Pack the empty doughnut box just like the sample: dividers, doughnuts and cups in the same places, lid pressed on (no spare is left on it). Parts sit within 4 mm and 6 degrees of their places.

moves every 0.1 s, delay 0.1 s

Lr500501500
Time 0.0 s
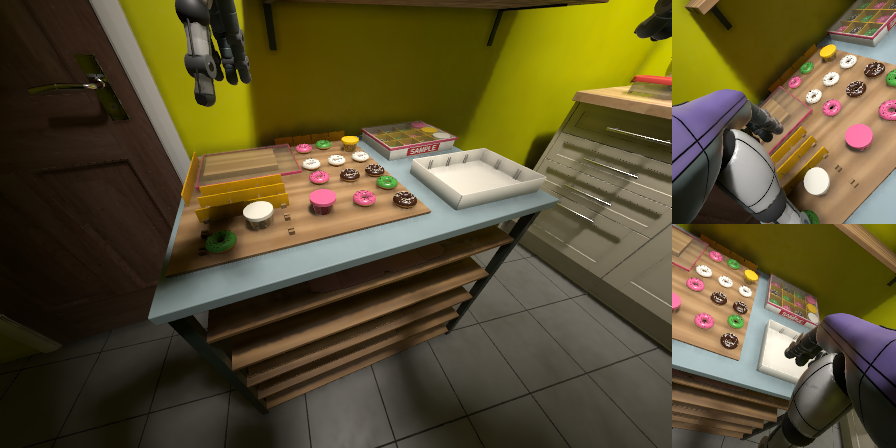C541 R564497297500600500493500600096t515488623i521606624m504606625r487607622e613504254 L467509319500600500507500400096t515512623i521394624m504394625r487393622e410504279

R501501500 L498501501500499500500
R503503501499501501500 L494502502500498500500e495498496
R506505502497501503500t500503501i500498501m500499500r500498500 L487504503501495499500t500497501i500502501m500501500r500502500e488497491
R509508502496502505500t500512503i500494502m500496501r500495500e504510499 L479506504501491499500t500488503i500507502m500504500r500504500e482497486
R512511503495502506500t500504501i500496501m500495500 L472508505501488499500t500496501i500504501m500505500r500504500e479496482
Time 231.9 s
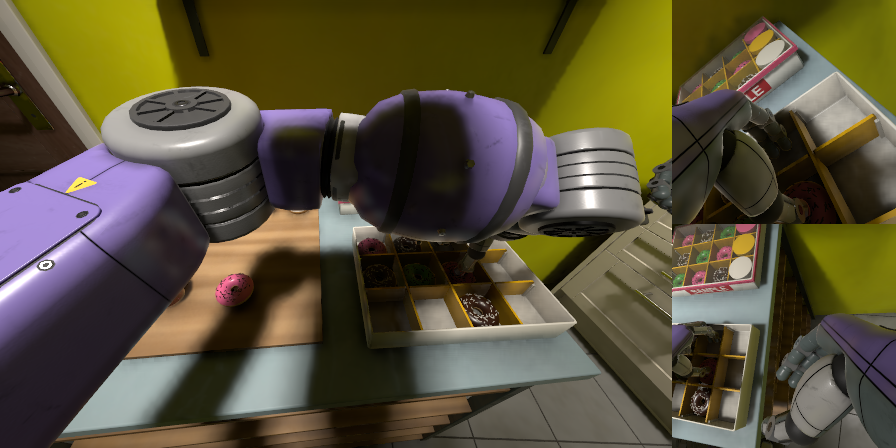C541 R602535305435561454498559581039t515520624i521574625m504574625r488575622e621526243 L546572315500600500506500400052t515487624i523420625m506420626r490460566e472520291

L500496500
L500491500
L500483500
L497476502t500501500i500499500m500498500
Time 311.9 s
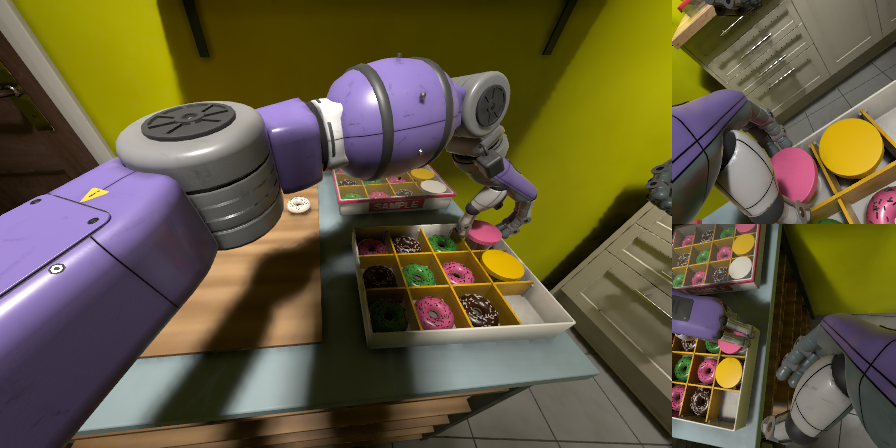C541 R602535305435561454498559581039t515520624i521574625m504574625r488575622e621526242 L562565324500600501400500494055t515490625i524420625m506420626r490460563e472522291

hold
Lt500499500i500501500m500501500
Lt500499500i500501500m500501500
Lt500501500i500499500m500499500
Lt500502500i500498500m500498500
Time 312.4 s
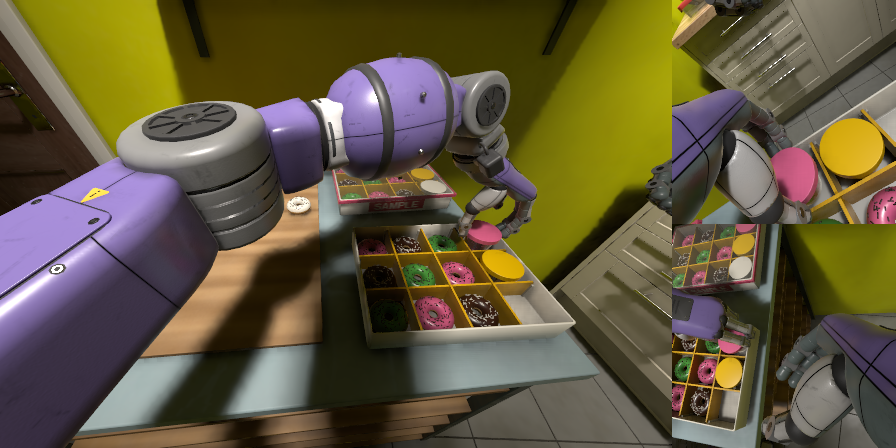C541 R602535305435561454498559581039t515520624i521574625m504574625r488575622e621526242 L562565324500600501400500494056t515491625i524420625m506420626r490460563e473522291

Lt500503500i500497500m500497500
Lt500503500i500496500m500497500
Li500494500m500494500r500500501
Lt500501500r500500502
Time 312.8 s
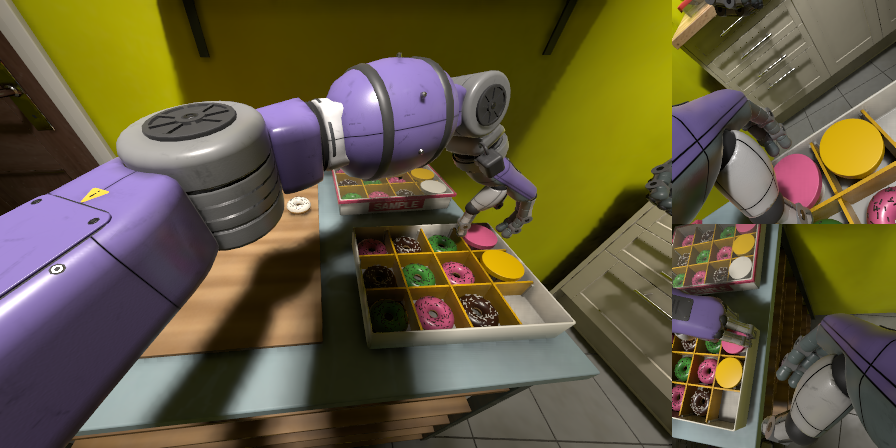C541 R602535305435561454498559581039t515520624i521574625m504574625r488575622e621526242 L562565324500600501400500494064t515494625i524415625m506416626r490460563e473522291

Lr500500502
Lr500500502
hold
Lt500499500
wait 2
L500496500
L499492500
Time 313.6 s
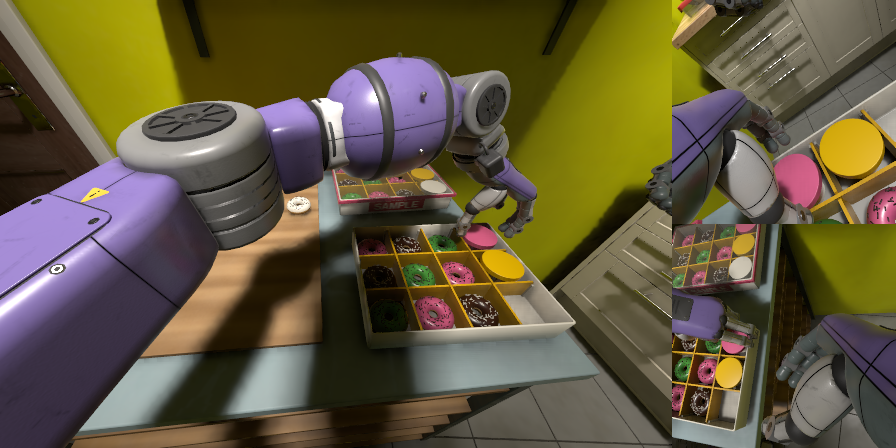C541 R602535305435561454498559581039t515520624i521574625m504574625r488575622e621526242 L562565324500600501400500494066t515494625i524413625m506412626r490460566e473522291

L492488499
L484487497
L473491496
L465497494
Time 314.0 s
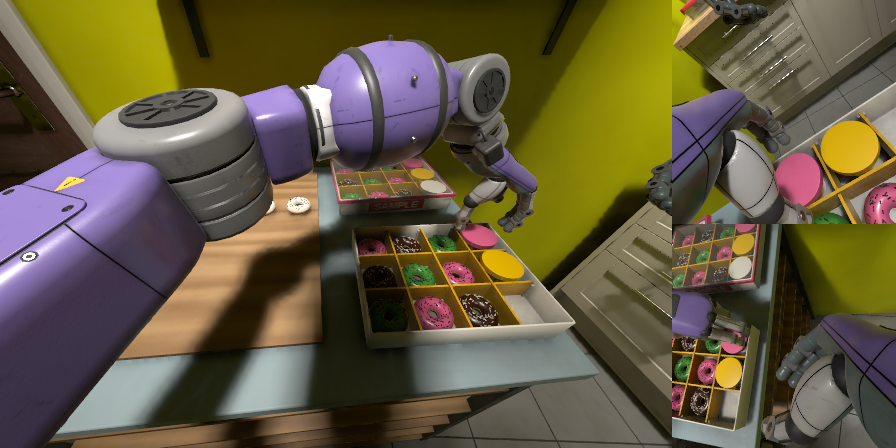C541 R602535305435561454498559581039t515520624i521574625m504574625r488575622e621526242 L558561323500600501400500494066t515494625i524413625m506412626r490460566e465519292

L461499494e456495505
L462500495499499501500t500501500i500499500
L462500495
L462502494
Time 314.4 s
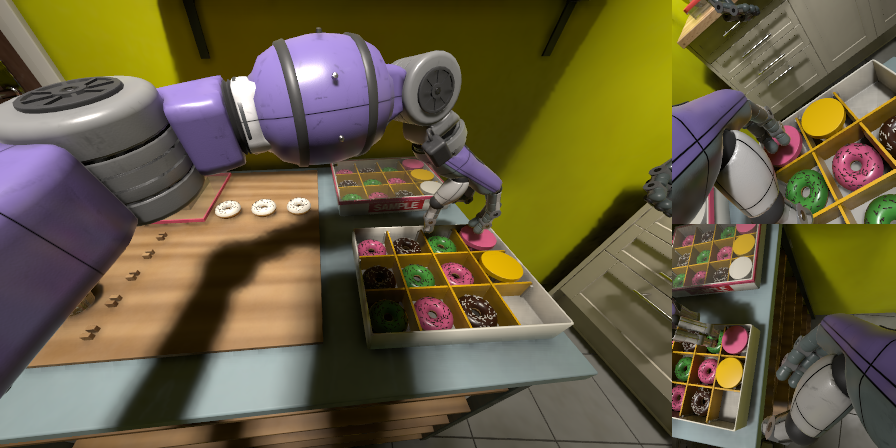C541 R602536305435561454498559581039t515520624i521574625m504574625r488575622e621526242 L542561321500600501400500493067t515494625i524412625m506412626r490460566e447519294

L463500493e463499497
L464500493m500499500
L462499493
L462499494e465500491
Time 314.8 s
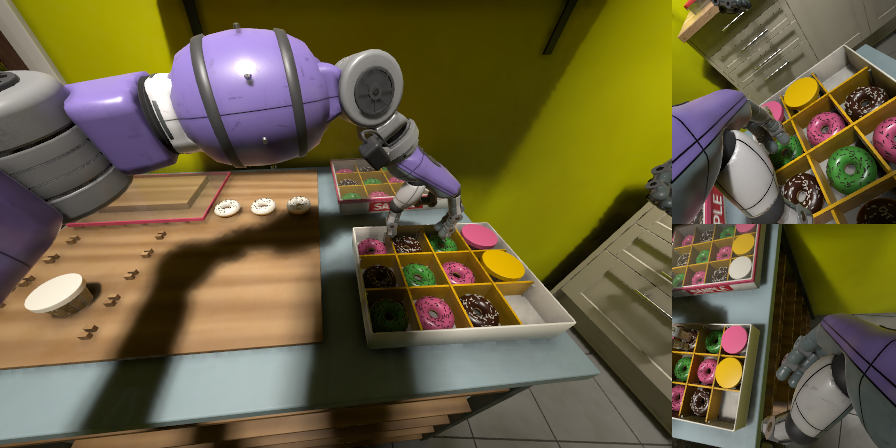C541 R602535305435561454498559581039t515520624i521574625m504574625r488575622e621526242 L526560317500600501400500493068t515494625i524412625m506412626r490460566e431518292

L461499494
L462499494t500501500i500499500
L463500494
L464500494e469501485
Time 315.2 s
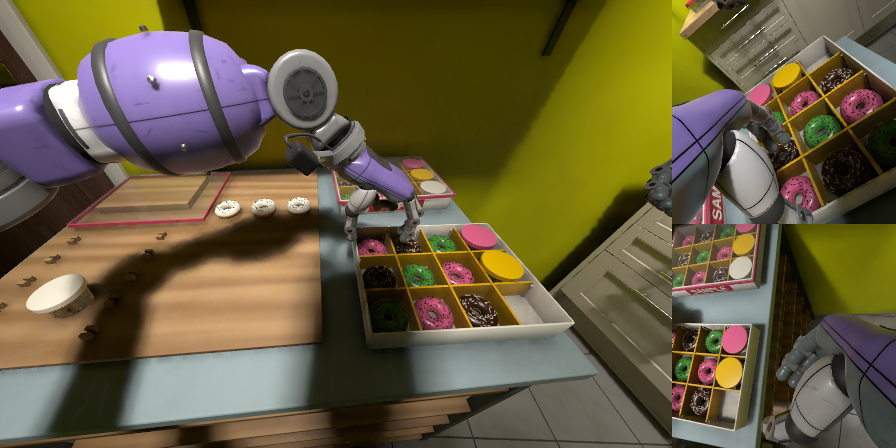C541 R602535305435561454498559581039t515520624i521574625m504574625r488575622e621526242 L509560315500600501400500493068t515495625i524412625m506412626r490460566e416520286

L464500493
L462500493m500499500
L462500493
L462500493
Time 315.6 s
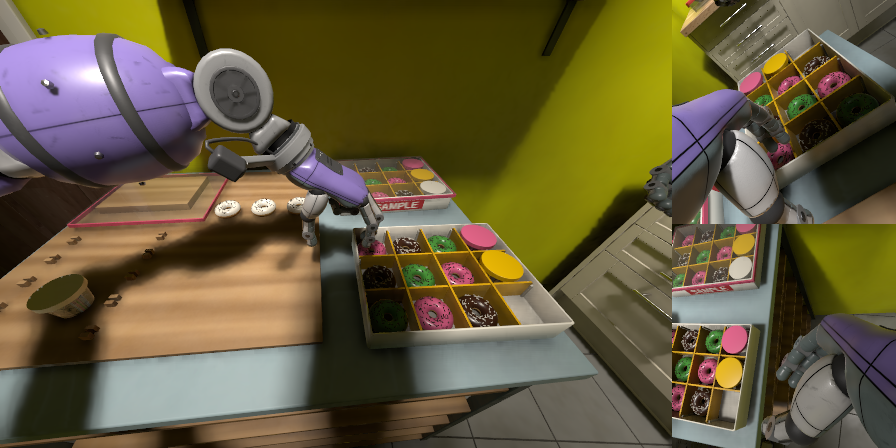C541 R602535305435561454498559581039t515520624i521574625m504574625r488575622e621526242 L494560312500600501400500493069t515495625i524411625m506411626r490460566e402521279

L463500493e472502477
L462500493t500501500i500499500
L463499493
L463499492
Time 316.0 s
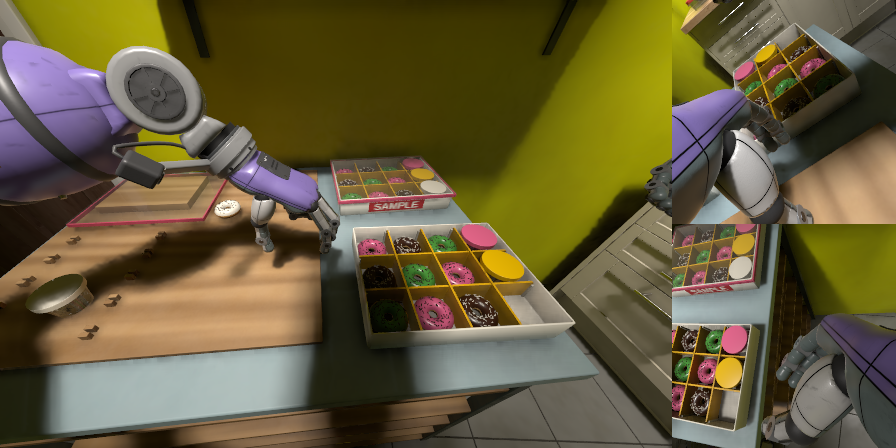C541 R602535305435561454498559581039t515520624i521574625m504574625r488575622e621526242 L478560309500600501400500493070t515495625i524411625m506411626r490460566e391523269

L462500493499499500500
L463501494m500499500e481502474
L462501494
L462500494500500501500
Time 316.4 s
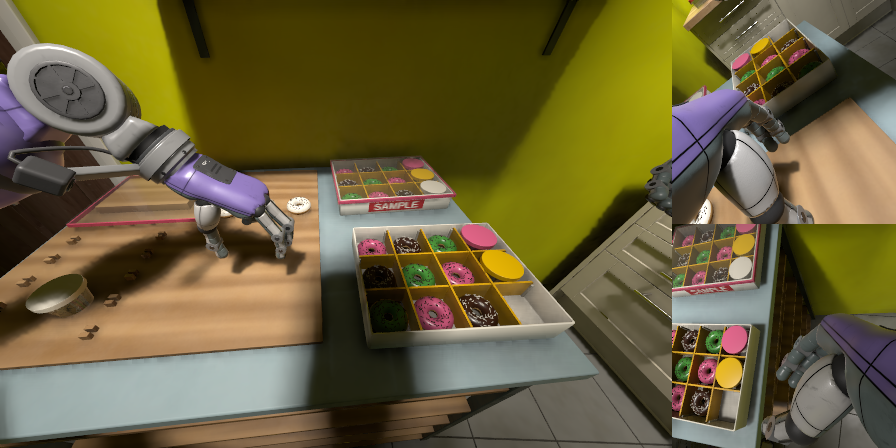C541 R601536305435561454498559581039t515520624i521574625m504574625r488575622e621526242 L462560306500600500400500492071t515496625i524410625m506410626r490460566e382525257

L462500494
L462499494t500501500i500499500
L463500493
L462500493
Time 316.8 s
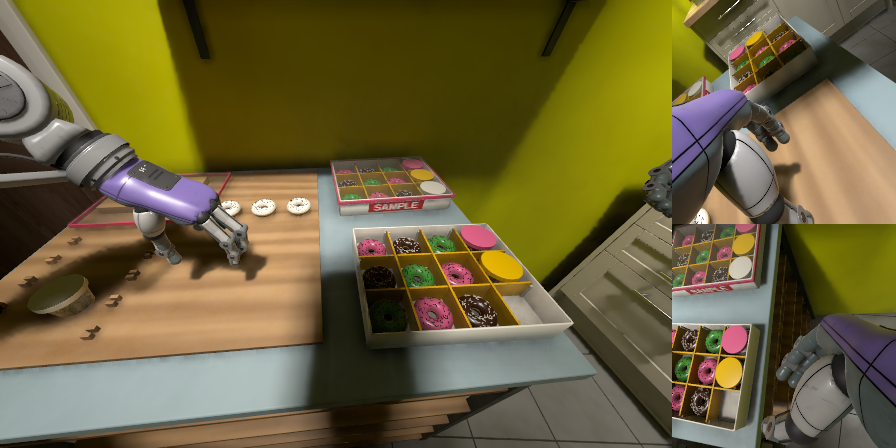C541 R602536305435561454498559581039t515520624i521574625m504574625r488575622e621526242 L445560303500600500400500492071t515496625i524410625m507410626r490460566e377527246

L463500494
L464500494m500499500
L464500494
L463499494
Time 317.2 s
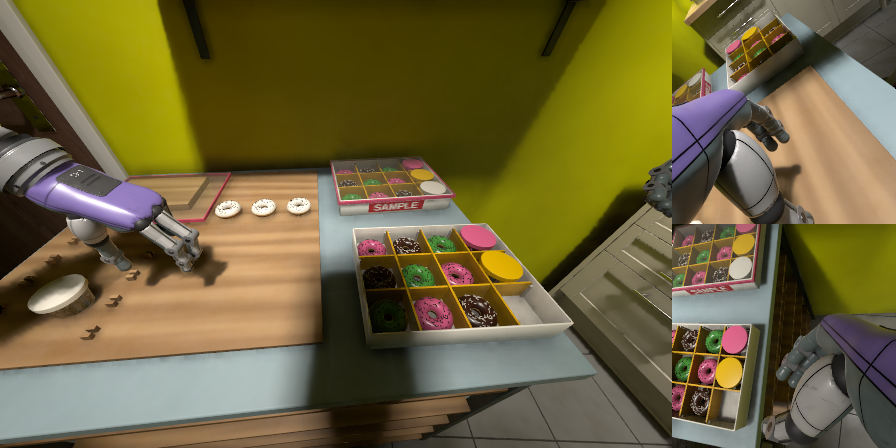C541 R602536305435561454498559581039t515520624i521574625m504574625r488575622e621526242 L429560300500600500400500492072t515497625i524410625m507409626r490460566e373528237

L462499494
L462500493t500501500i500499500
L462501493
L463501494
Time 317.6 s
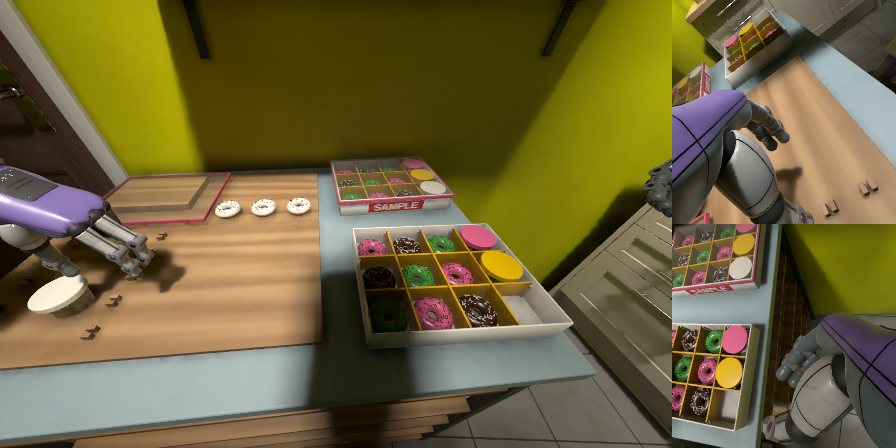C541 R601536305435561454498559581039t515520624i521574625m504574625r488575622e621526242 L413560297500600500400500492073t515497625i524409625m507409626r490460566e372529229

L468503495
L473506495
L481506497
L489505498
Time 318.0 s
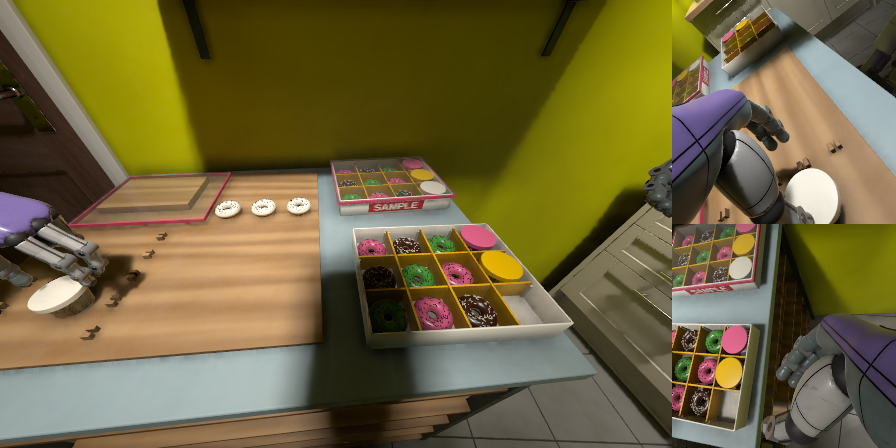C541 R601536305435561454498559581039t515520624i521574625m504574625r488575622e621526242 L400562295500600500400500492074t515497625i524409625m507409626r490460566e371529226

L496503499
L499501500
hold
L500500501500499500500
hold
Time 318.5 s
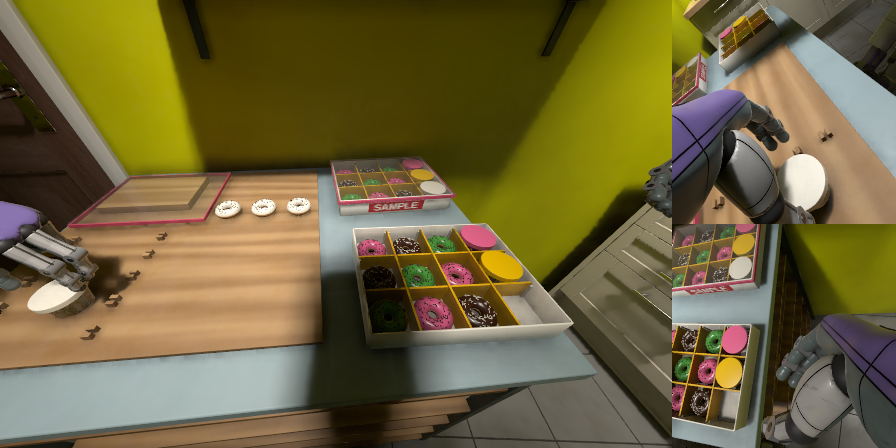C541 R601536305435561454498559581039t515520624i521574625m504574625r488575622e621526242 L398563295500600500400500492074t515497625i524409625m507409626r490460566e371529226

Lt500501500
Lt500499500i500501500m500501500r500500499
L500501499t500499500r500500501
L500503499r500500499
L500505499i500501500m500501500
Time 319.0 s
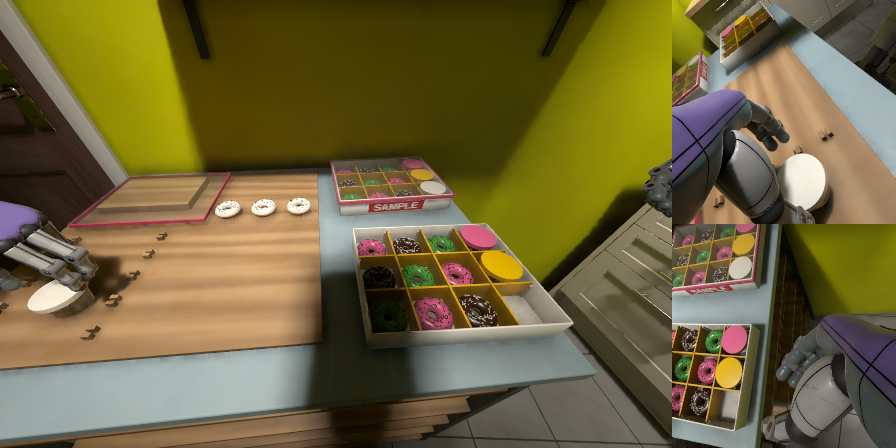C541 R601536305435561454498559581039t515520624i521574625m504574625r488575622e621526242 L398563295500600500400500491072t515497625i524410625m507410626r490460566e371529225

L500506500499500500500m500500499r500500501
L499505500r500500501
L499505500m500499500
L499505500
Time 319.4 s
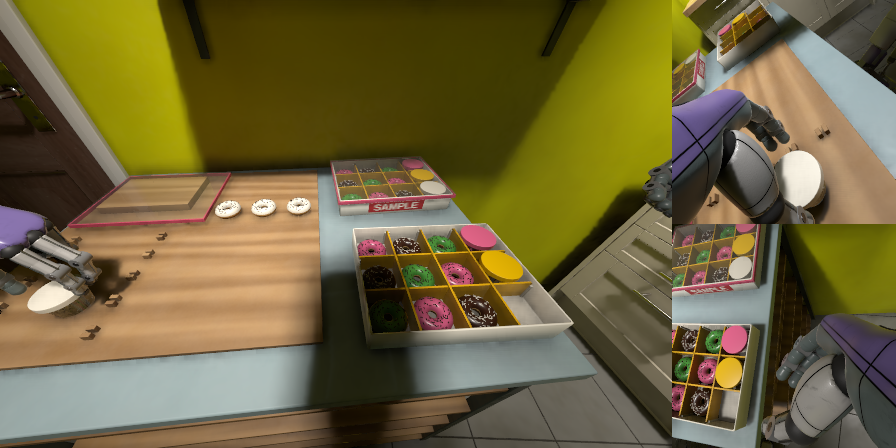C541 R601536305435561454498559581039t515520624i521574625m504574625r488575622e621526242 L398566294500600499400500491072t515497625i524410625m507410625r490460566e371529225

L500505501
L500505501
L500505500
L500503500
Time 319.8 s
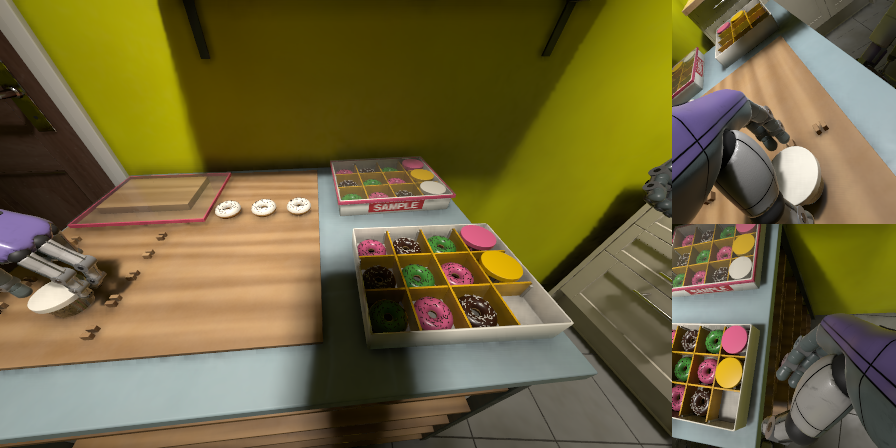C541 R601536305435561454498559581039t515520624i521574625m504574625r488575622e621526242 L398568295500600499400500491072t515497625i524410625m507409625r490460566e371530225

hold
hold
L500500500t500496500i500506500m500506500
Lt500490500i500511500m500511500
Lt500490500i500510500m500511500
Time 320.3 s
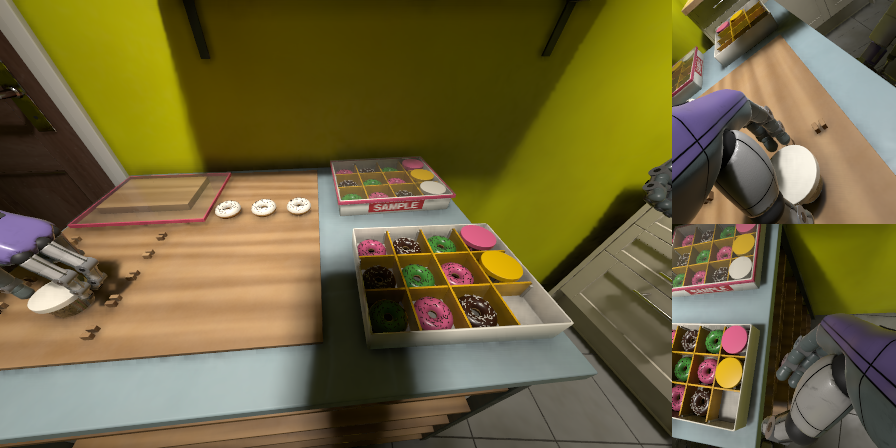C541 R601536305435561454498559581039t515520624i521574625m504574625r488575622e621526242 L398568295500600499400500491062t515493625i524416625m506415625r490460566e371530225

Lt500492500i500505500m500505500
Lt500501500i500501500m499500500
Lt500496500i500502500m500501500r500500498
Lt500495499i500503499m500503499r500500497
Lt500493499i499504499m500504499r500500497
Lt501493499i499505499m500504499r500500497
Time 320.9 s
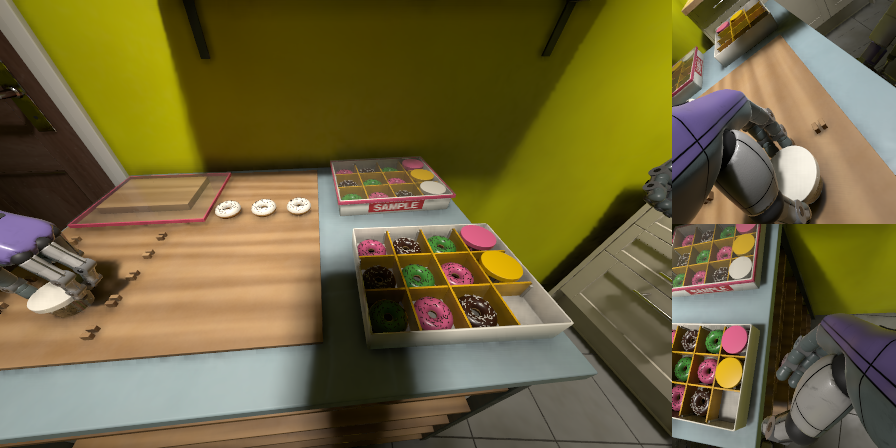C541 R601536305435561454498559581039t515520624i521574625m504574625r488575622e621526242 L398568295500600499400500491054t515489624i524420625m506420625r490460564e371530225

Li499505500m500504500r500500497
Li500505500r500500497
Lt500492500r500500497
hold
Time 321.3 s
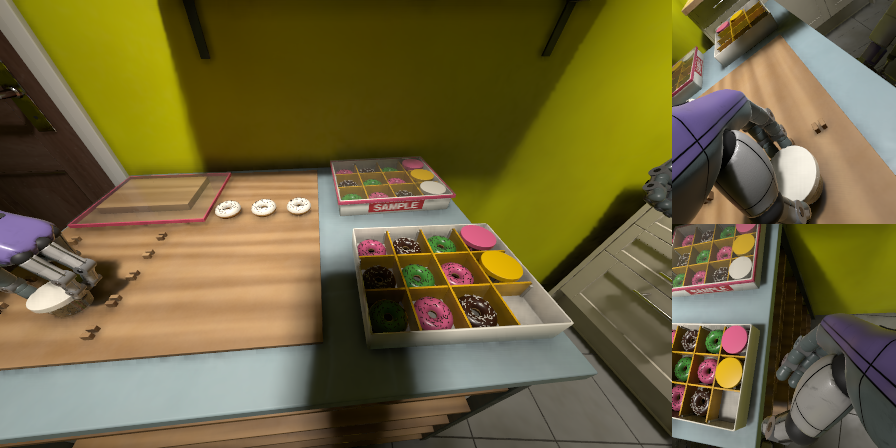C541 R601536305435561454498559581039t515520624i521574625m504574625r488575622e621526242 L398568295500600499400500491054t515489624i524421625m506421625r490460560e371530225

L501499500
L501496500r500499499
L500491500
L500486500
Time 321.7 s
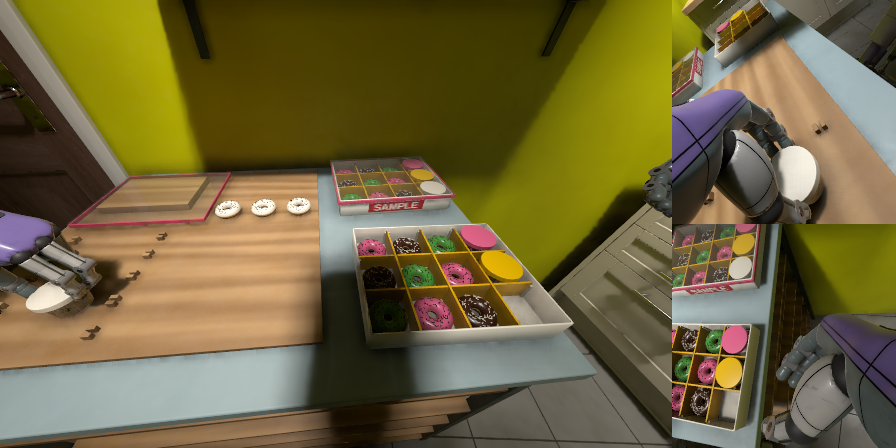C541 R601536305435561454498559581039t515520624i521574625m504574625r488575622e621526242 L398567295500600499400500491054t515489624i524421625m506421625r490459558e371530225

L503482500r500499499
L508478500
L516481501
L524490503
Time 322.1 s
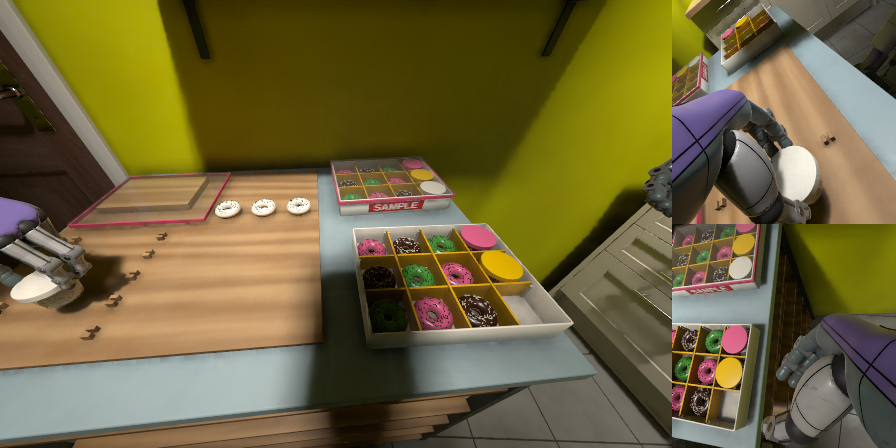C541 R601536305435561454498559581039t515520624i521574625m504574625r488575622e621526242 L400559295500600499400500491054t515489624i524421625m506421625r490458557e372529227

L529497504
L530499504
L529499503
L530499503
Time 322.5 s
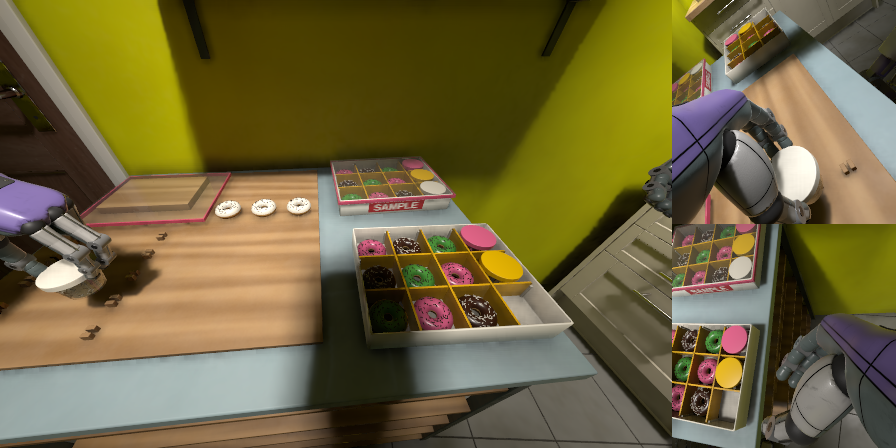C541 R601536305435561454498559581039t515520624i521574625m504574625r488575622e621526242 L412557296499600499400499491054t515489624i524421625m506421625r490458557e372529231

L530499504
L530500504
L530500504501500499500e502497511
L529500503
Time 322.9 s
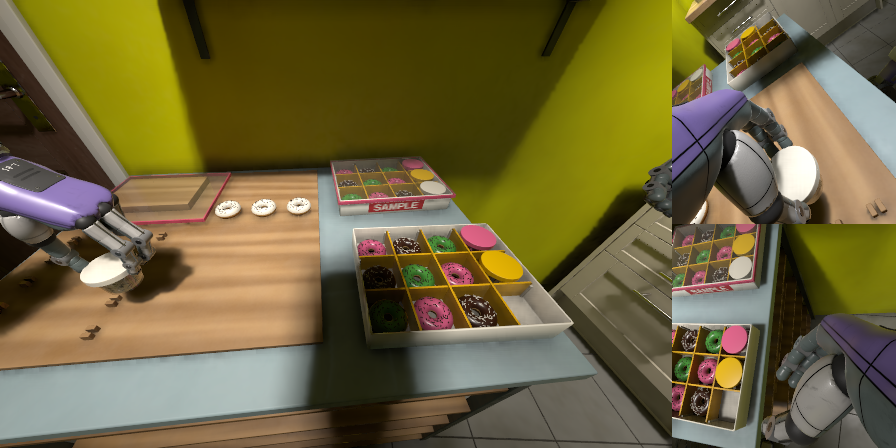C541 R601536305435561454498559581039t515520624i521574625m504574625r488575622e621526242 L425557298499600499400499491054t515489624i524421625m506421625r490458557e373528236

L529499503t502492500
L529499504
L529500505
L529500504
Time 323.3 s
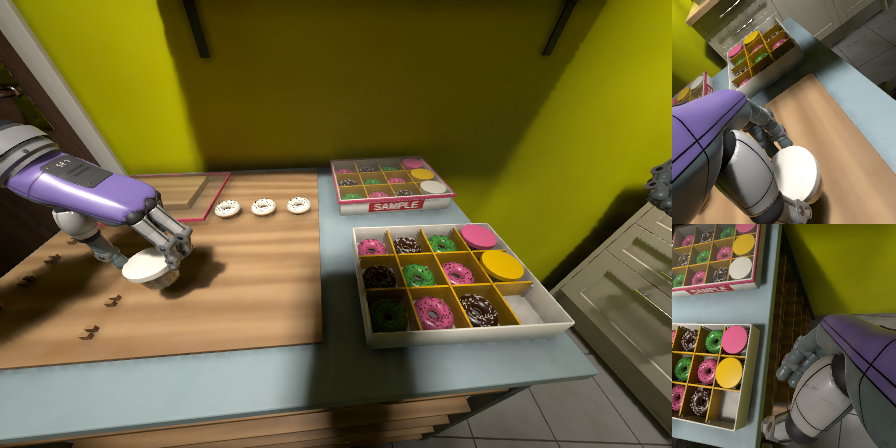C541 R601535305435561454498559581039t515520624i521574625m504574625r488575622e621526242 L437557299500600500400500491054t516489625i524421625m506421625r490458557e375528242

L529500504
L529499504
L529499504t499492499
L530499503e510496519
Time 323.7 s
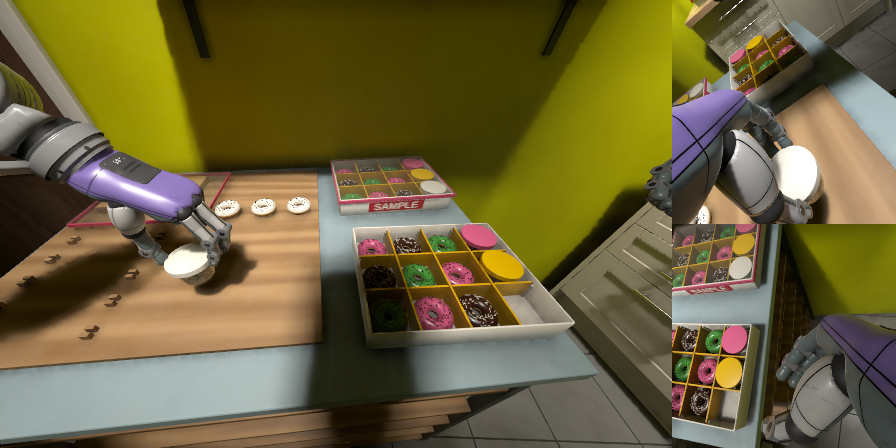C541 R601535305435561454498559581039t515520624i521574625m504574625r488575622e621526242 L450556301500600500400500491054t516489625i524421625m506421625r490458557e379528251

L530500503
L530500502500501500500
L530500501
L530499500
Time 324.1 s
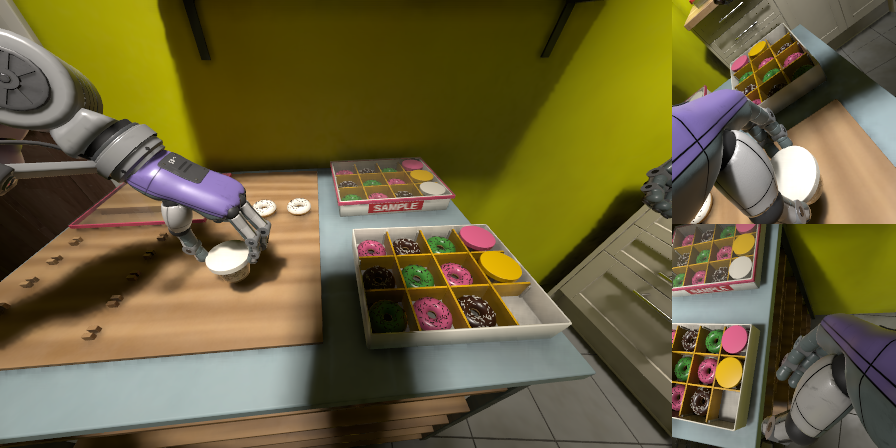C541 R601536305435561454498559581039t515520624i521574625m504574625r488575622e621526242 L463557303500600499400500492054t515489624i524421625m506421626r490458557e384527260

L530499500501500499500e512495517
L530499499
L530499499
L530499498
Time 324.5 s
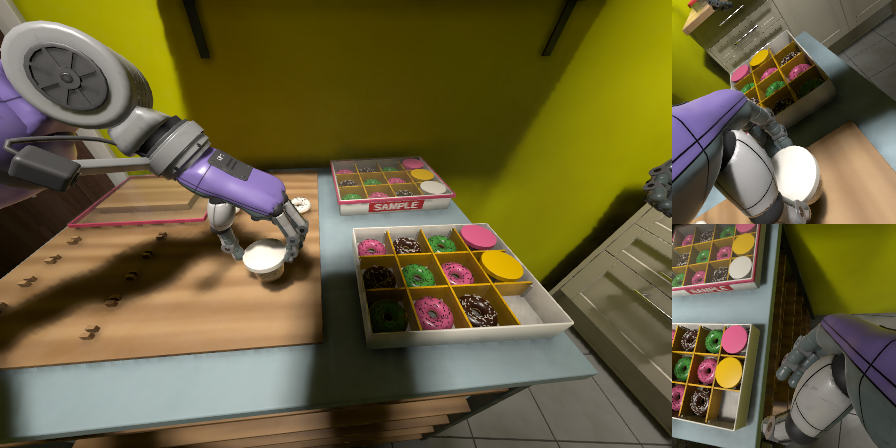C541 R602535305435561454498559581039t515520624i521574625m504574625r488575622e621526242 L476556302500600500400500492054t515489624i524421625m506421626r490458557e390525268

L530499498
L530499498
L530500498e520493517
L530500497
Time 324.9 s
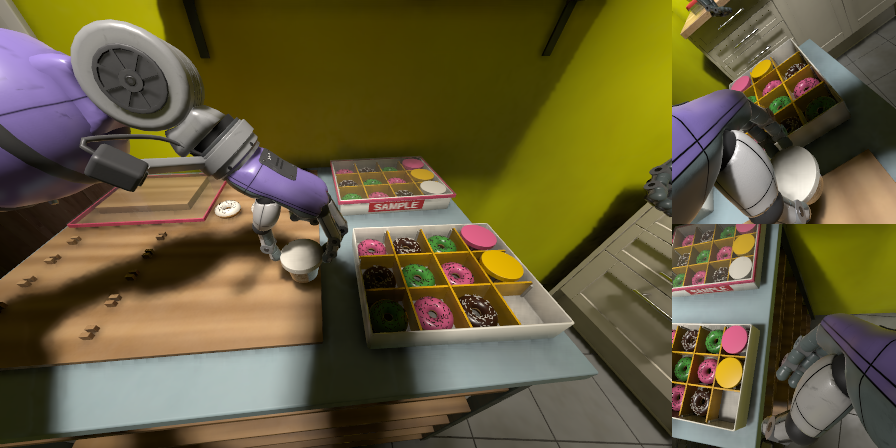C541 R601535305435561454498559581039t515520624i521574625m504574625r488575622e621526242 L488556301500600500400500492054t515489624i524421625m506421626r490458557e398523276

L530500497
L530501497500501500500
L529500498
L530500497t501492500
